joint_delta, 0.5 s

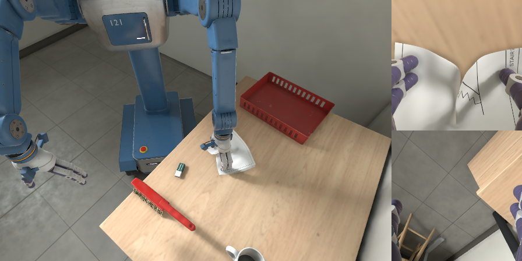R joints 123 0 64 0 -57 -90, 669 -226 199, 3 0 -100, 0 100 0, 126, tips 0 -75 146, 12 74 147, -12 74 147. L joints 115 11 89 -10 -24 15, 548 293 17, 1 0 -100, -96 -27 0, 97, tips 0 60 147, 12 -53 147, -12 -55 147. Torso joints 590. Camera 997 153 799, -60 6 -80, 13 99 -2

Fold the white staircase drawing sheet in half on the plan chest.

R497499494500496501500 L492500493505499496466t500483500i500513500m500515500
